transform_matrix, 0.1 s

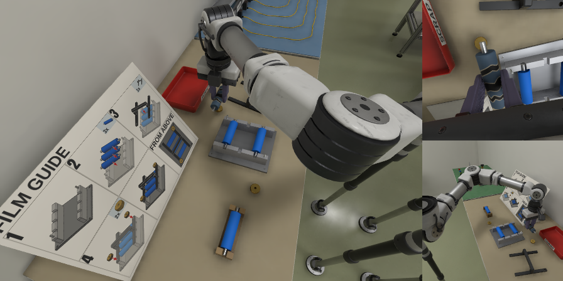R 744 -29 110, 0 0 -100, -100 1 0, 25. Base. Camera 590 429 576, 22 -52 -82, -94 -33 -4
matrix: -0.015 -1.000 -0.004 0.744 -1.000 0.015 0.003 -0.029 -0.002 0.004 -1.000 0.110; gripper: 0.025
base: 0.000 0.000 0.000

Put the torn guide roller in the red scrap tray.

matrix: -0.023 -1.000 0.004 0.773 -1.000 0.023 -0.001 -0.048 0.001 -0.004 -1.000 0.110; gripper: 0.000
